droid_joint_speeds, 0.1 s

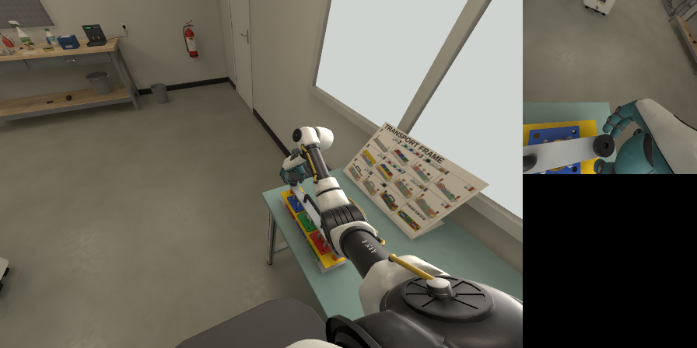R joints 38 23 68 40 -95 -58, 538 -371 953, -13 -17 -98, 59 78 -21, 37, tips 15 20 125, 24 73 125, 7 73 126, -10 40 66, -21 39 59. Torso joints 453. Base. Head -22 45. Camera 68 -35 1558, 65 -26 -71, -37 -93 0

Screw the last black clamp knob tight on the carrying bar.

[0.57, -0.17, -0.95, -0.23, -0.50, -2.02, 0.61, 0.000, 0.000, 0.000, 0.000, 0.000, 0.000, 0.000, 0.000, 0.000, 0.000, 0.000, 0.000, 0.000, 0.000, 0.000, 0.000, 0.000, 0.000, 0.00, 0.00, 0.00]
